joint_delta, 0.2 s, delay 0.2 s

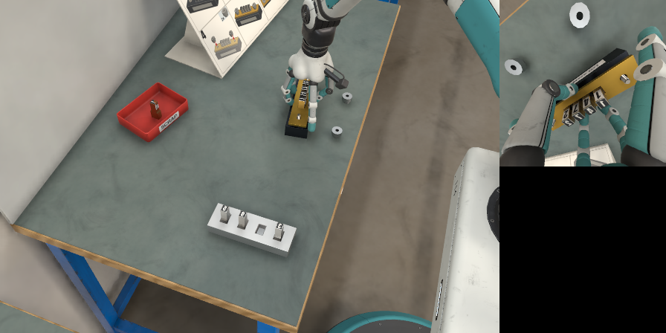R joints 47 63 80 5 35 -58, 491 -442 901, 6 1 -100, 99 11 6, 48, tips 0 -26 148, 107 -35 134, 20 29 151, -19 30 150, -110 -36 132. Torso joints 863. Base. Camera 305 443 1783, 21 -57 -80, -94 -35 0

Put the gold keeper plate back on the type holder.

R500500502498499501499t500500500i500500500m500501500r500500500l500500500 B500500500
